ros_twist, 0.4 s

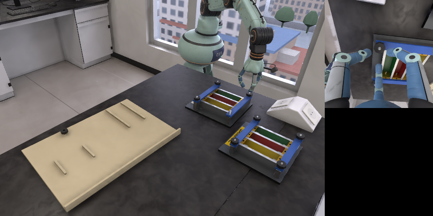R 531 -439 113, -1 0 -100, -37 -93 0, 40, tips 0 -28 146, 25 14 146, -24 14 146. Base. Camera 923 -1506 733, -55 61 -58, 74 67 0

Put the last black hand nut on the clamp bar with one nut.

twist: {linear: {x: 0.000, y: 0.000, z: 0.000}, angular: {x: 0.00, y: 0.00, z: 0.00}}
gripper: {position: 0.040}
thumb: {thumb_x: 0.000, thumb_y: 0.000, thumb_z: 0.000}
index: {index_x: 0.000, index_y: 0.000, index_z: 0.000}
middle: {middle_x: 0.000, middle_y: 0.000, middle_z: 0.000}
cmd_vel: {linear: {x: -0.212, y: -0.003}, angular: {z: -0.005}}
